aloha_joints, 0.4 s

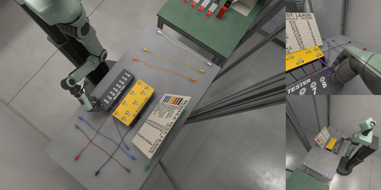R joints 76 -12 136 46 -98 -1, 337 -227 99, 41 43 -81, 72 -69 0, 9, tips 18 37 148, 21 76 150, 8 53 77, -13 51 69. Torso joints 656. Base. Camera 682 -191 1289, -14 17 -98, 76 65 0
[1.322, -0.203, 2.369, 0.809, -1.718, -0.022, 0.07, 0.018, 0.037, 0.148, 0.021, 0.076, 0.150, 0.008, 0.053, 0.077, -0.013, 0.051, 0.069, 0.656, 0.000, 0.000, 0.000]

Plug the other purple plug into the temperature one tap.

[1.348, -0.165, 2.392, 0.830, -1.776, 0.006, 0.10, 0.019, 0.034, 0.148, 0.020, 0.078, 0.150, 0.008, 0.052, 0.087, -0.013, 0.048, 0.079, 0.656, 0.000, 0.000, 0.000]
